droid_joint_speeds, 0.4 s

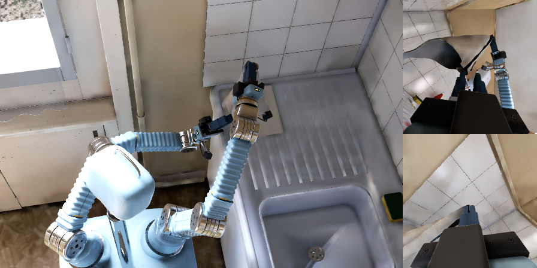R joints 14 -30 1 68 -3 45 -78, 305 -472 1253, 96 -29 3, -16 -45 88, 2. L joints -43 64 30 77 129 75 -105, 296 -414 976, -15 -60 79, -36 78 52, 21. Torso joints 255. Camera -719 -84 2672, 49 -12 -86, -18 -98 3

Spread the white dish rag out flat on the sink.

[0.00, 0.00, 0.00, 0.00, 0.00, 0.00, 0.00, 1.00, 0.00, 0.02, 0.02, -0.03, 0.00, 0.00, 0.07, 0.77, 0.000]
